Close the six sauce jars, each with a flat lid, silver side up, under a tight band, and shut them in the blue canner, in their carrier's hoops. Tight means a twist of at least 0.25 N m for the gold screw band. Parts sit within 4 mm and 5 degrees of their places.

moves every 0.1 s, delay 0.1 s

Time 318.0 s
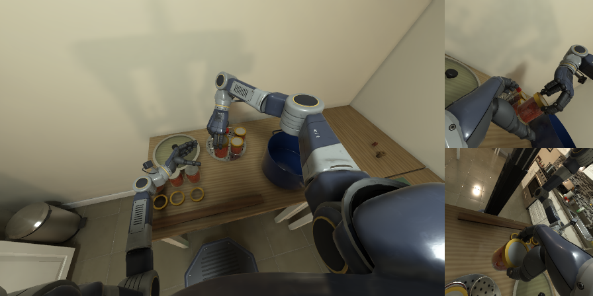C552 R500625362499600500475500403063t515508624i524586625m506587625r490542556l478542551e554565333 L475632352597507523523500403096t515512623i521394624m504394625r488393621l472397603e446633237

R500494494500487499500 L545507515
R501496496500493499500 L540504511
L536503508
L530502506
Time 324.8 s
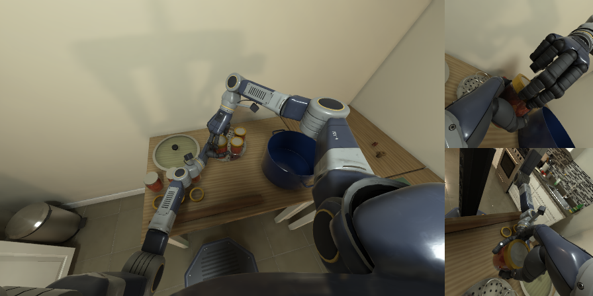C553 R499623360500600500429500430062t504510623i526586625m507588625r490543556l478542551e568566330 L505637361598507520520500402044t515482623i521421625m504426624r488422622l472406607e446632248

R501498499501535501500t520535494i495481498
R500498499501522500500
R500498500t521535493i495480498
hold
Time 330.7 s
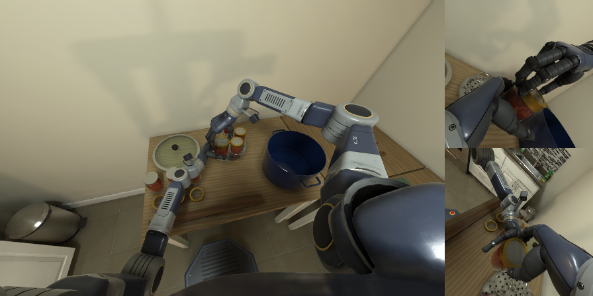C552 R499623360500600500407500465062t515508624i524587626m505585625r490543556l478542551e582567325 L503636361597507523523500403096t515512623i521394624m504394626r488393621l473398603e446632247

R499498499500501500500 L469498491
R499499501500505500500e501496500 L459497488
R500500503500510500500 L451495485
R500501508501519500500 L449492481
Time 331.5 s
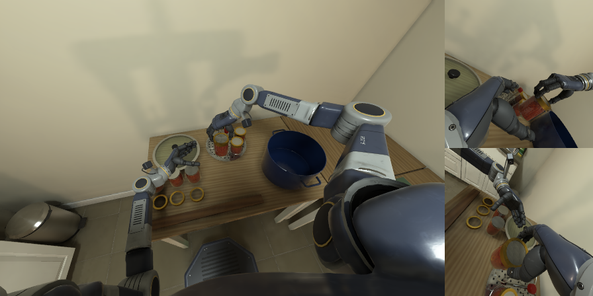C552 R500625367501600501400501508062t514508624i524587626m505585625r490543556l478542551e588563322 L469632349597507524524500403096t515512623i521394624m504394626r488393622l473397603e446633236

R500504517501535500500e489461505 L479493487
R499503516501532500500e479461508 L482494489500500499500
R499503515501531500500e477471508 L484495490
R500502515501531499500e481492508 L486494490
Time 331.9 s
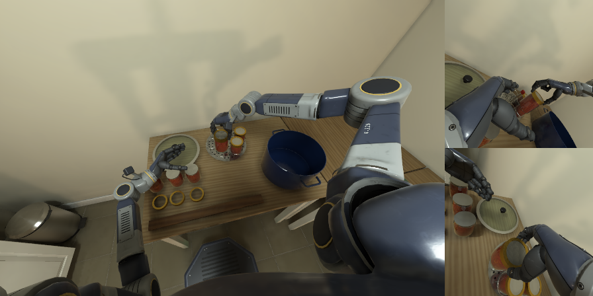C552 R500629375502600500420501560062t514508624i524587626m505585625r490543556l478542551e584548324 L458629343597507525525500403096t515512623i521394624m504394626r488393622l473397603e447633234

R500503514501529499500e484505508 L489495490
R501502513501527500500 L493496493500499500500
R501501510501522500500 L496497495
R500500506501514499500 L498498496
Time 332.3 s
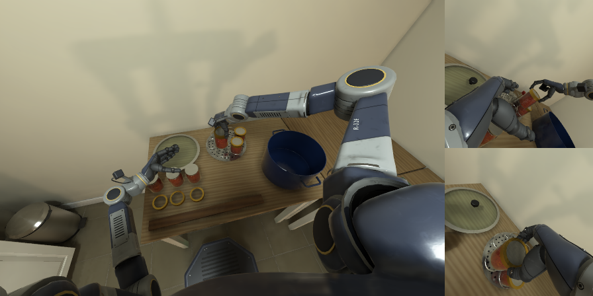C552 R500631382502600500453501588062t514508624i524587626m505585625r490543556l478542551e577547327 L453627340596507526526500403096t515512623i521394624m504394626r488393622l473397603e448633233

R499500502500508499500 L499498497
R500499500500504500500
R500498500
R500498499500501500500
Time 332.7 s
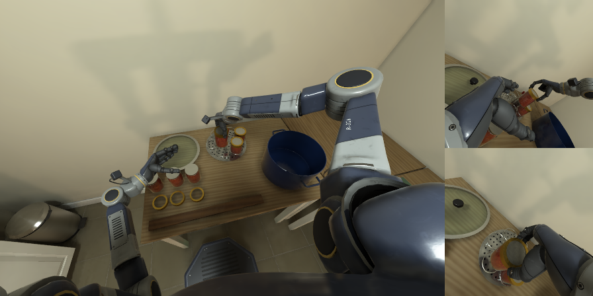C552 R500632384503600500467501594062t514508624i524587626m505585625r490543556l478542551e574548329 L453626339596507526526500404096t515512623i521394624m504394626r488393622l473397603e448633232

hold
hold
hold
hold
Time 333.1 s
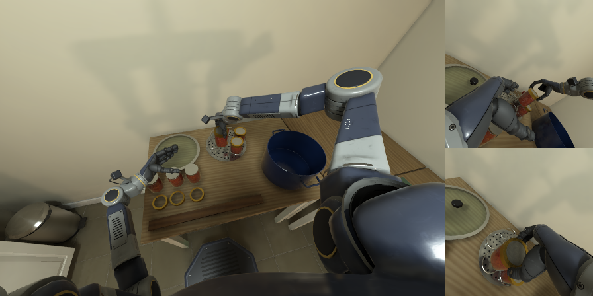C552 R500632384503600500468501595062t514508624i524587626m505585625r490543556l478542551e573548329 L453626339596507526526500404096t515512623i521394624m504394626r488393622l473397603e448633232

hold
hold
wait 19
R501502499
R503506499500500501500
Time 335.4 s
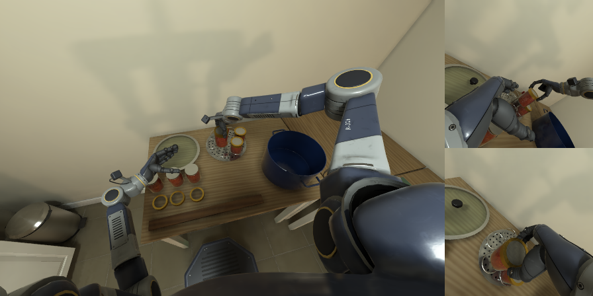C552 R500632384503600500468501595062t514508624i524587626m505585625r490543556l478542551e573548329 L453626339596507526526500404096t515512623i521394624m504394626r488393622l473397603e448633232

R503514498e500508501
R502521498500500501500e498513502
R501525498500500501500e496519503
R500527499e495521503
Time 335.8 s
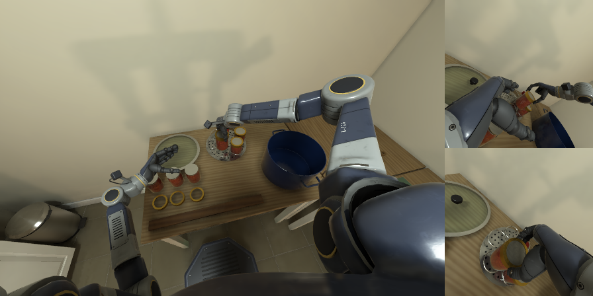C552 R501640384502600499468501595062t514508624i524587626m505585625r490543556l478542551e573552329 L453626339596507526526500404096t515512623i521394624m504394626r488393622l473397603e448633232

R500526499i497479498m502483497e494518503
R500523499e493516502
R500519499e495515501
R500516499e495514501
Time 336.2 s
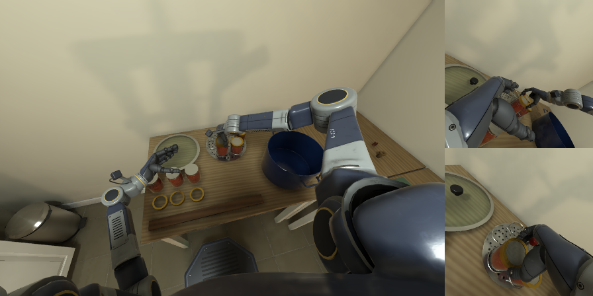C553 R501652384502600499468501595062t514508624i524587626m506585626r490543556l478542551e572560330 L453627339596507526526500404096t515512623i521394624m504394626r488393621l473397603e448633232

R501514498e497512500
R501509499e498508500
R500505499e496505501
R499503498
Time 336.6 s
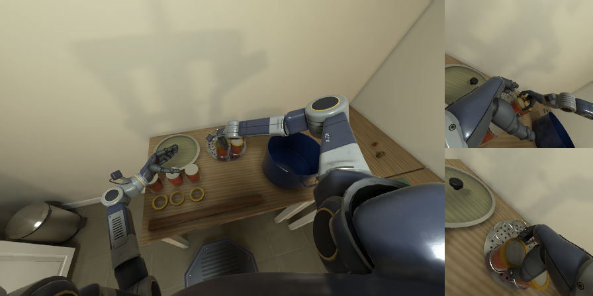C552 R502658384502600500468501595062t514508624i524587626m506585626r490543556l478542551e570565330 L453626339596507526526500404096t515512623i521394624m504394626r488393622l473397603e448633232

hold
Rt503536493
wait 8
Rt504536493
hold
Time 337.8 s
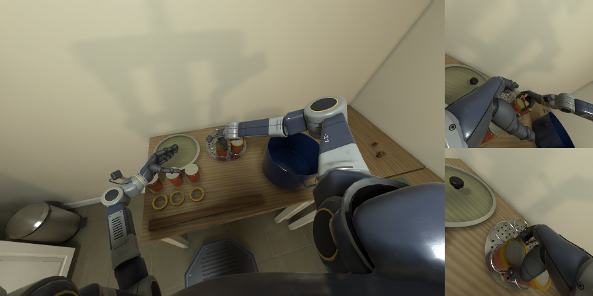C552 R501659384501600500468501595062t514508624i524587626m506585626r490543556l478542551e570566330 L453626339596507526526500404096t515512623i521394624m504394626r488393622l473397603e448633232

hold
hold
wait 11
R500500499t501521498i498489500m500491499
Rt500502500i500499500m500499500
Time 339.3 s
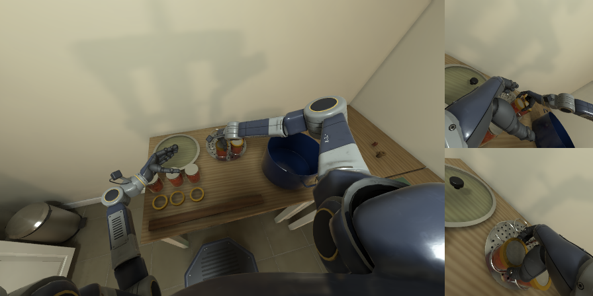C552 R501659384501600500468501595062t516508624i524587626m506585626r490543556l478542551e570566330 L453626339596507526526500404096t515512623i521394624m504394626r488393622l473397603e448633232

Rt500499500i500501500m500501500
Rt500498500i500503500m500503500
Rt500497500i500504500m500504500
Rt500492499i500507500m500507500r500499502l500499501
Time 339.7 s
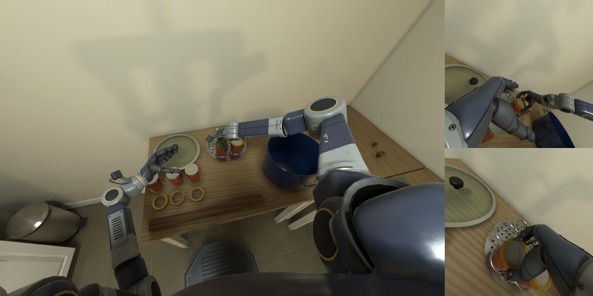C552 R501659385501600500468501595068t515505624i524589626m506588626r490543556l478542551e570566330 L453626339596507526526500404096t515512623i521394624m504394626r488393622l473397603e448633233

Rt500488500i500512500m500512500l500498503
Rt500491500i500508500m500508500r500498506l501497504
Rt500497500i500501499r500499504l501499505
hold
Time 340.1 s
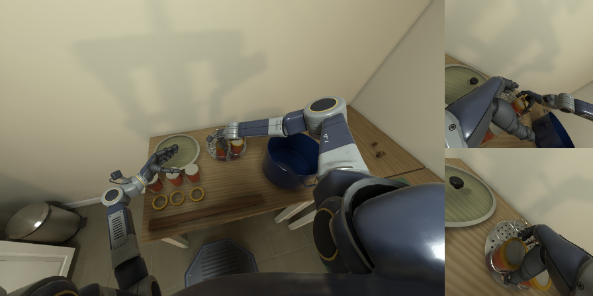C552 R501659385501600500468501595091t515494624i524600626m506598626r490541560l478539555e570566330 L453626339596507526526500404096t515512623i521394624m504394626r488393622l473397603e448633233

Rt500501500r500500502l500500503
Rr500500502
R500496499t500501500r500500502l500500502
R500491498r500500502
R502486494500497500500r500500502
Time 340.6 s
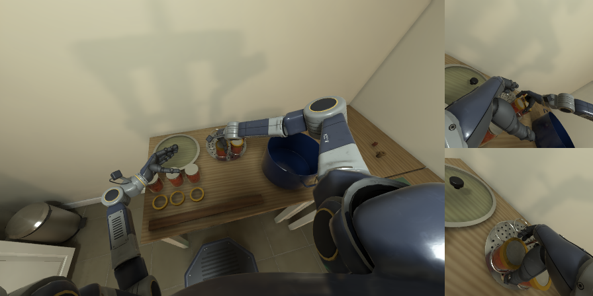C552 R501658385501600500468501595088t515495624i524598625m506598626r490541564l478539559e570566330 L453626339596507526526500404096t515512623i521394624m504394626r488393622l473397603e448633233

R504481486500492500500
R508482473500483500500e523477493
R515490457500472500500e529474488
R518498450500466501500e526472487
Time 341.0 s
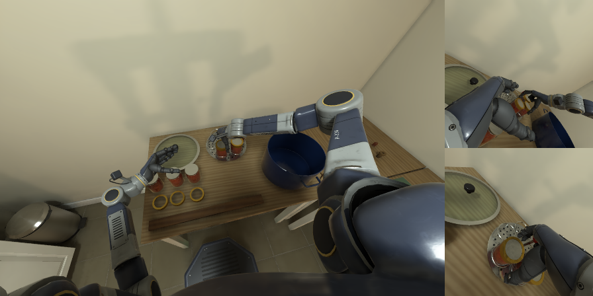C552 R503652378502600500455501589087t516496624i524598625m506598626r490541565l478539559e577559328 L453626339596507526526500404096t515512623i521394624m504394626r488393622l473397603e448633233

R517503451499465501500e510466492
R514505456499467500500e480452502
R511505467500474500500e470457505
R507502477500483501500e483477502
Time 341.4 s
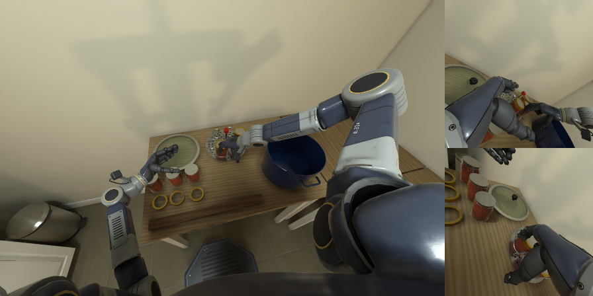C552 R510652357501600501415500552087t516496624i524598625m506598626r490541566l478539559e579541325 L453626339596507526526500404096t515512623i521394624m504394626r488393622l473397603e447633233

R507503475498484500500e494490500
R507502479499486499500e501497499
R507502482500487500500e504500498
R506502483500488500500e504501498
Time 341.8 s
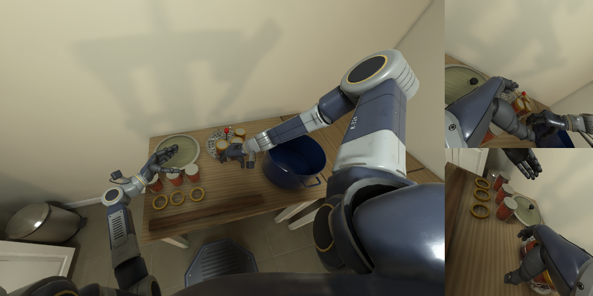C552 R513653349501600501406500534087t516496624i524598625m506598626r490541566l478539559e579539325 L453626339596507526526500404096t515512623i521394624m504394626r488393622l473397603e448633233

R506501481500486500500e505501498
R510502467500476500500e510502496
R515504453500466500500e511504495
R516505452499466500500e512506495
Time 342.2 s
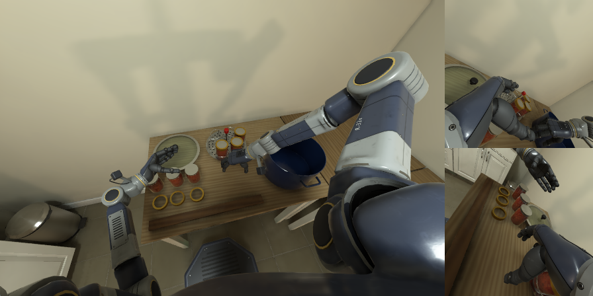C552 R517654339500600501400500508087t516496624i524598625m506598626r490541566l478539559e583539323 L453627339596507526526500404096t515512623i521394624m504394626r488393622l473397603e448633233

R515506459499471500500e509508497
R512509470500480500500e506510499
R507511479500488500500e505512500
R503511489499494500500e503514501
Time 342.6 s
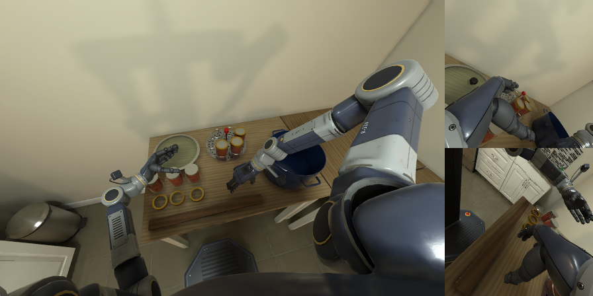C552 R523657321500600501406500466087t516496624i524598625m506598626r490541566l478539559e587542321 L453626339596507526526500404096t515512623i521394624m504394626r488393622l473397603e448633233

R501509496e502512501
Re502507500
R499501499
R499500499
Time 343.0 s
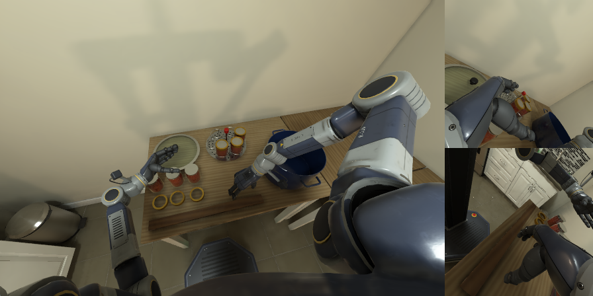C552 R524661318500600500408500460087t516496624i524598625m506598626r490541566l478539559e589547321 L453626339596507526526500404096t515512623i521394624m504394626r488393622l473397603e448633233

hold
hold
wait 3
B501500507
B502501519
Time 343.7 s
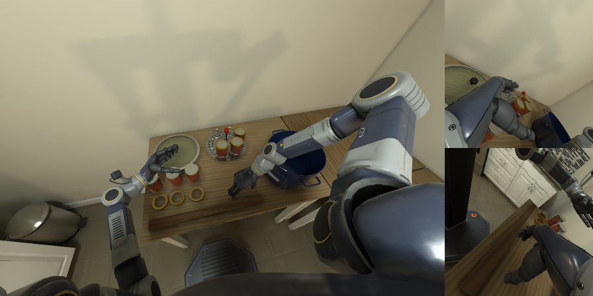C552 R524661318500600500408500461087t516496624i524598625m506598626r490541566l478539559e589547321 L453626339596507526526500404096t515512623i521394624m504394626r488393622l473397603e448633233

B504502533
B505502546
B506503557
B507503565
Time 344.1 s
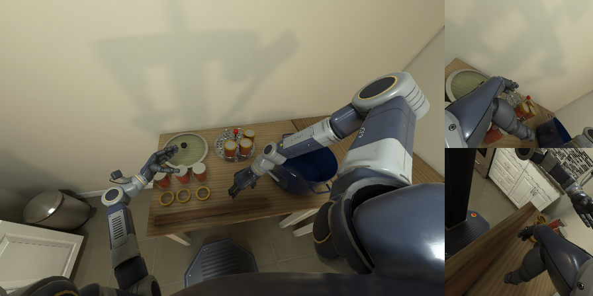C552 R524661319499600500408499461087t516496624i524598625m506598626r490541566l478539559e589547321 L453626339596507526526500404096t515512623i521394624m504394626r488393622l473397603e447633233

B507504569
B507504571
B507504570
B507503566
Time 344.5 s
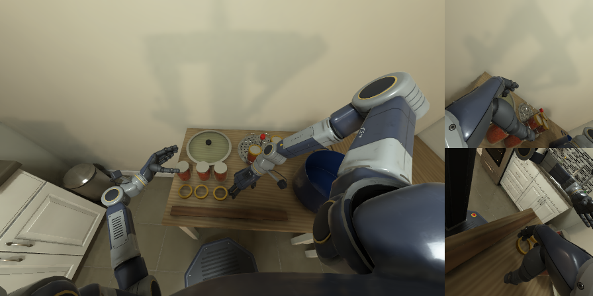C552 R524661318500600500408499461087t516496624i524598625m506598626r490541566l478539559e589547321 L453626339596507526526500404096t515512623i521394624m504394626r488393622l473397603e448633233

B506503558
B505502548
B504502536
B503501522
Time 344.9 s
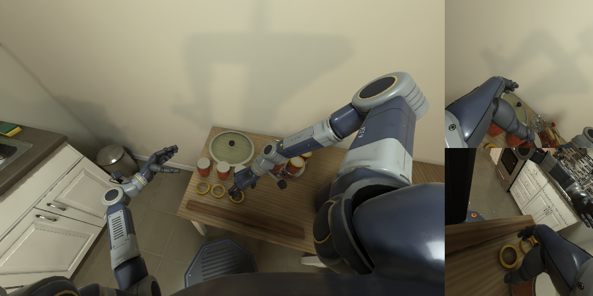C552 R524661318500600500408500461087t515496624i524598625m506598626r490541566l478539559e588547322 L453626339596507526526500404096t515512623i521394624m504394626r488393621l473397603e448633232

B501500509
hold
hold
hold
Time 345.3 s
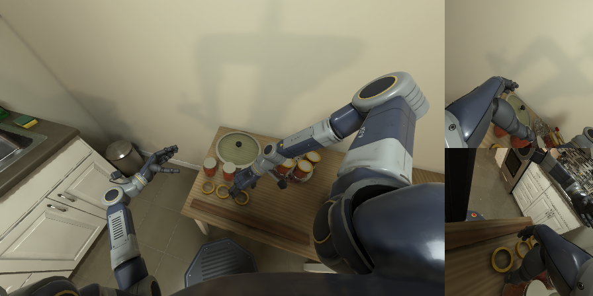C552 R524661318500600500408500461087t516496624i524598625m506598626r490541566l478539559e589547321 L453626339596507526526500404096t515512623i521394624m504394626r488393622l473397603e448633233

hold
hold
hold
hold
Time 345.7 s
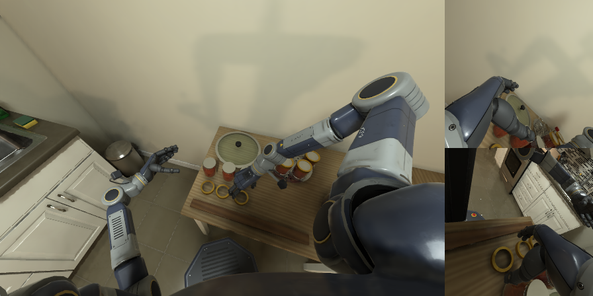C552 R524661318500600500408500461087t516496624i524598625m506598626r490541566l478539559e589547321 L453626339596507526526500404096t515512623i521394624m504394626r488393622l473397603e448633233

hold
hold
hold
hold
hold
hold
L500500499
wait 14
R501504498500495500500
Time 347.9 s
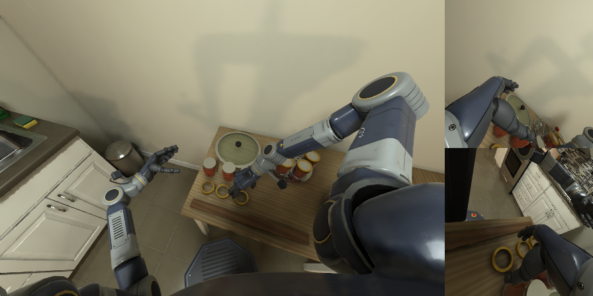C552 R524661318500600500408500461087t516496624i524598625m506598626r490541566l478539559e589547321 L453626339596507526526500404096t515512623i521394624m504394626r488393622l473397603e448633233

R501510498500491500500
R500516498500490500500e494517506
R500520499500490500500e495523505
R500516499500494500500
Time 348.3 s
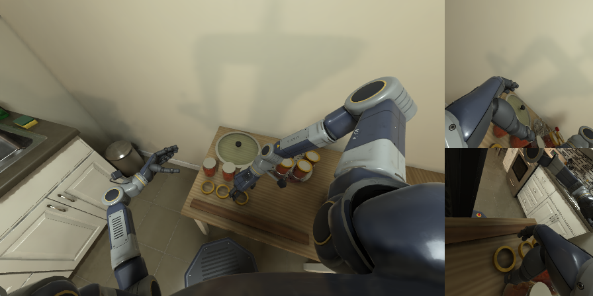C552 R524666318500600499413499451087t516496624i524598625m506598626r490541566l478539559e587552323 L453627339596507526526500404096t515512623i521394624m504394626r488393622l473397603e448633233

R500509499
R500504499
R499502499e503506499
hold
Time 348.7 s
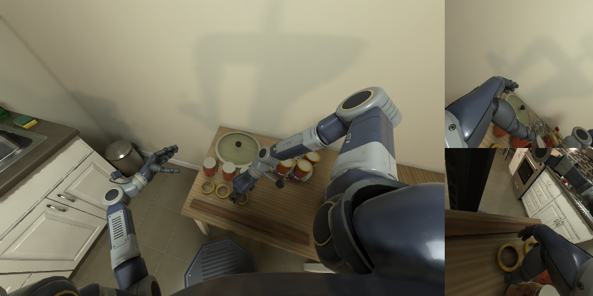C552 R524671318500600499416499446087t516496624i524598625m506598626r490541566l478539559e587557323 L453626339596507526526500404096t515512623i521394624m504394626r488393622l473397603e448633233

R500500499
hold
hold
hold
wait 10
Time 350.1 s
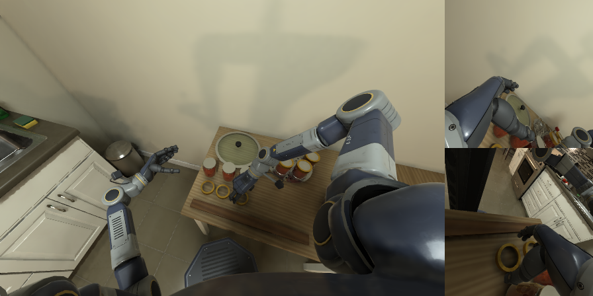C552 R524671318500600499416499446087t516496624i524598625m506598626r490541566l478539559e587558323 L453627339596507526526500404096t515512623i521394624m504394626r488393622l473397603e448633233

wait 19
R500504499
R501510499e501513499
R501515500e504518497
R500517500e505523495
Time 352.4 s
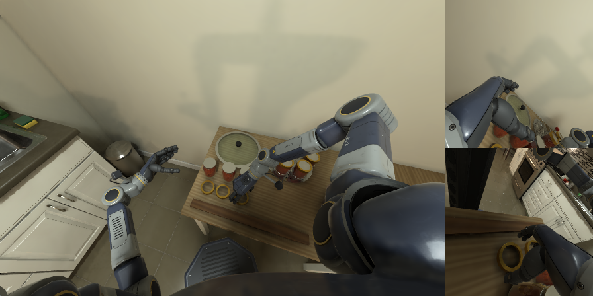C552 R524674318500600499416499446087t516496624i524598625m506598626r490541566l478539559e587560323 L453626339596507526526500404096t515512623i521394624m504394626r488393622l473397603e448633233

R500515499e504521495
R500512498e503515496
R500508499e502511497
R499504499e501507498
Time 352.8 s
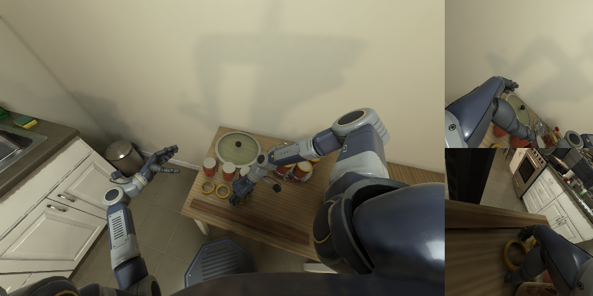C552 R524681318500600499416499446087t516496624i524598625m506598626r490541566l478539559e589570321 L453626339596507526526500404096t515512623i521394624m504394626r488393622l473397603e448633233

Re502503498
R500500499
hold
hold
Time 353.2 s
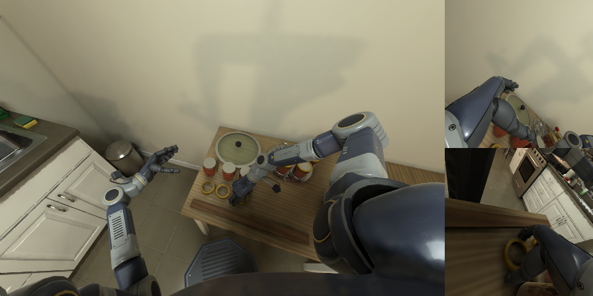C552 R524681318499600499416499446087t516496624i524598625m506599626r490541566l478539559e590571320 L453626339596507526526500404096t515512623i521394624m504394626r488393622l473397603e448633233

Rm500499499
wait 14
Rt499505500i500494500m500495500
Rt499513500i500486500m500487500
Rt500513500i500486500m500487500
Rt500512500i500487500m500488500
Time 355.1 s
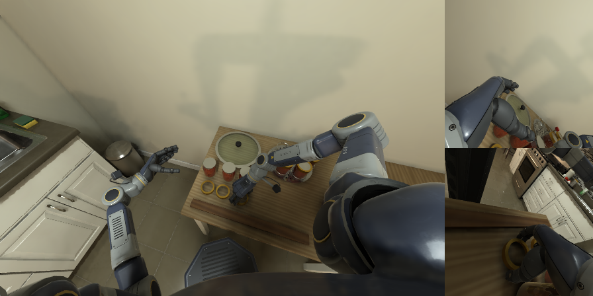C552 R524682318500600499416499446067t515505624i524587625m506587625r490541566l478539559e590571320 L453626339596507526526500404096t515512623i521394624m504394626r488393622l473397603e448633233

Rt500501500i500499500m501500500
Rt501515500i499494500m500495500r500500499l501500499
Rt502529497i498489499m500489498r500500497l501500497
Rt502538494i498483499m499484497
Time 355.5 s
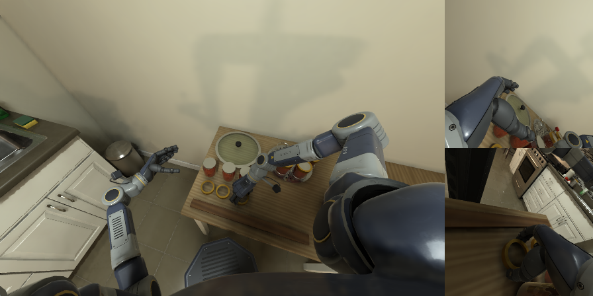C552 R524682318500600499416499446065t515506624i524586625m506586625r490541565l479540559e590571320 L453626339596507526526500404096t515512623i521394624m504394626r488393622l473397603e448633233

Rt502536494i498482499m500483497r500500497
Rt502537493i499480498m500481496r500500497l501500498
Rl501501498
Rr500500497l500500498
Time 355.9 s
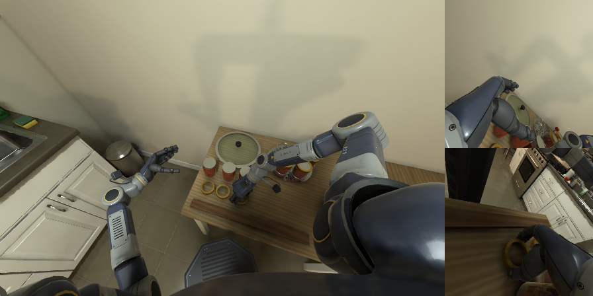C552 R524681318500600499416499446063t515508624i524585625m506586625r490541561l479540556e590571320 L453626339596507526526500404096t515512623i521394624m504394626r488393622l473397603e448633233

R500499499l500500498
R499494499r500501497l500500498
R499488500501498500500e502493500
R499478500501492500500t503536493r500501498l500501498e504490499
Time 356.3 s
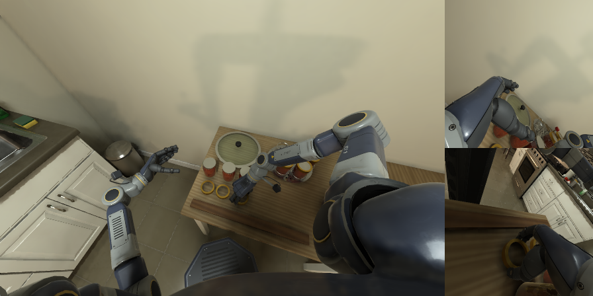C552 R524680318499600500416499446063t514508624i525585625m506586625r490541558l479540553e590570320 L453626339596507526526500404096t515512623i521394624m504394626r488393622l473397603e448633233

R499467500500484500500e503486500
R501455503500471500500e493476507
R503448508500459500500r500501499l500501499e480469515
R505450519500453499500 L499500499
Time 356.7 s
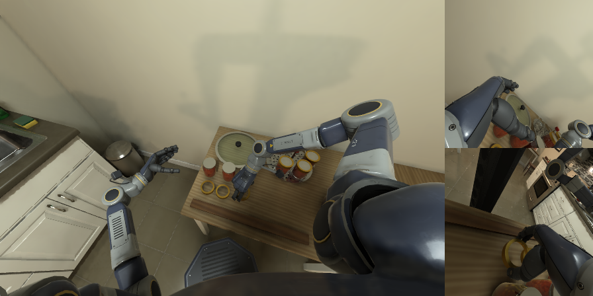C552 R524664320499600500439500421063t515508624i525585625m506586625r490542557l478541552e590562321 L453626339596507526526500404096t515512623i521394624m504394626r488393622l473397603e448633233

R506458530500452499500
R508474536500457500500
R510489538499464500500
R509500531499474499500
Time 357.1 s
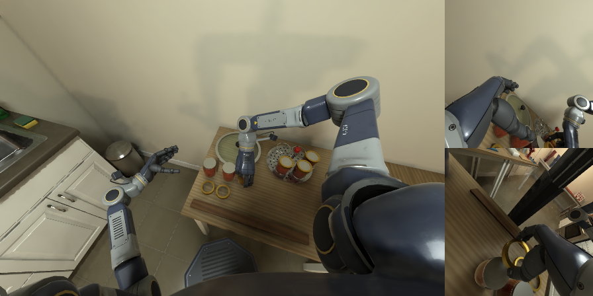C552 R528649333499600500501500400063t515508624i525585625m506586625r490542556l478542551e578552328 L453627339596507526526500404096t515512623i521394624m504394626r488393622l473397603e448633233

R506506522500484499500
R503508512501493500500
R501507504e498510501
R500505499t504536493i497480498r499501500e502512500
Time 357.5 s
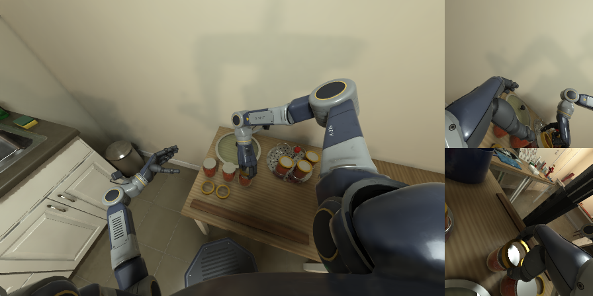C552 R531651342500600500522500402063t515508624i525585625m506586625r490542556l478542551e570555331 L453627339596507526526500404096t515512623i521394624m504394626r488393622l473397603e448633233

Re503509500
hold
R500500499
hold
hold
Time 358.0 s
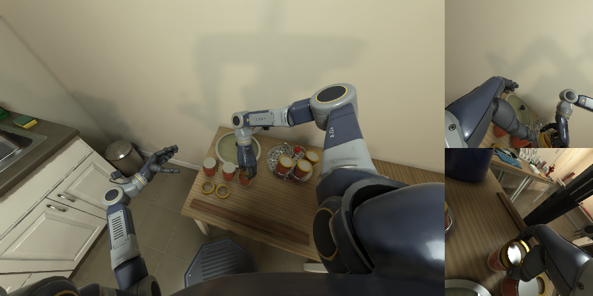C552 R530652342500600500522500402063t516508625i524585625m506586625r490543556l478542551e571558330 L453626339596507526526500404096t515512623i521394624m504394626r488393622l473397603e448633233

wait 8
Rt501536493
hold
hold
hold
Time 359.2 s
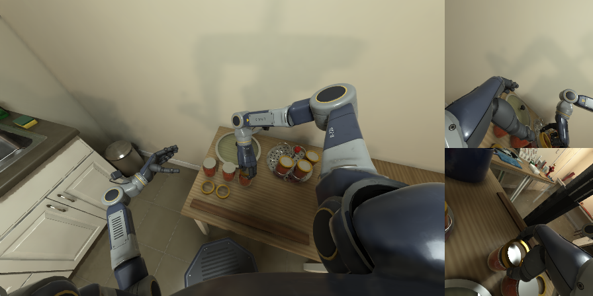C552 R530652342500600500522500402063t515508625i524585625m506586625r490543556l478542551e571558330 L453626339596507526526500404096t515512623i521394624m504394626r488393622l473397603e448633233

hold
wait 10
R501503498500500499500
R501508497
R500511498500500499500
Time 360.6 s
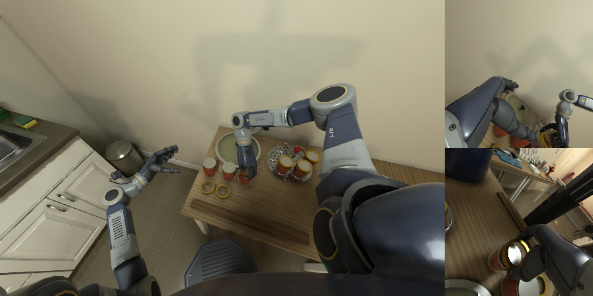C552 R531652342500600500522500402063t515508624i524585625m506586625r490543556l478542551e571558331 L453626339596507526526500404096t515512623i521394624m504394626r488393622l473397603e448633233

R500512498
R500511498500500499500
R500509499
R500509499
